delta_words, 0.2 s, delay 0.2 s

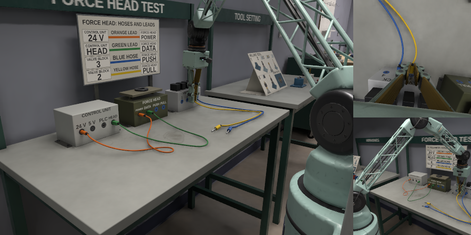R 84 316 1373, -6 100 4, -63 0 -78, 13. Camera 1234, 0 29 96, 100 0 0

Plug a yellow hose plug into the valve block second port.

R left 11 away 8 tipaway 0 close 13
